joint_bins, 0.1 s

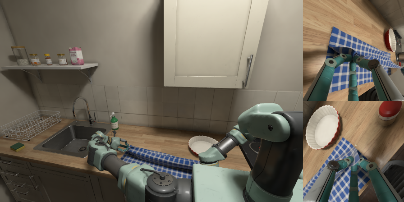R joints 101 -4 -122 117 -151 105 92, 454 -5 108, 57 -23 -79, -82 -11 -56, 1, tips 0 -8 148, 2 6 148, -9 7 148. L joints 73 65 -99 37 -43 78 -122, 552 573 93, 53 -54 -66, 43 -50 75, 4, tips 0 6 147, 11 -6 147, -8 -7 147. Torso joints 483. Camera -209 175 786, 90 23 -37, 23 -97 -3

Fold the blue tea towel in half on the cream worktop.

128 128 128 128 128 128 128 19 128 128 128 128 128 128 128 128 128 128 128 128 128 128 128 128 4 128 128 128 128 128 128 128 128 128 128
